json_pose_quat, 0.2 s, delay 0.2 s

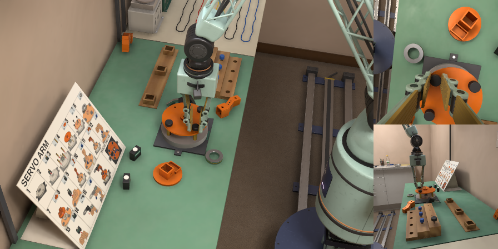R 604 18 101, -1 -2 -100, 100 3 -1, 24. Base. Camera 419 1253 1339, 12 -70 -71, -98 -21 4
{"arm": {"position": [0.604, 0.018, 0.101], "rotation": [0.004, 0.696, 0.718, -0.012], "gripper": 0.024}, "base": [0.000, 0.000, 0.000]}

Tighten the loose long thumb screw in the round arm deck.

{"arm": {"position": [0.603, 0.018, 0.101], "rotation": [0.006, 0.890, 0.455, -0.006], "gripper": 0.014}, "base": [0.000, 0.000, -0.001]}
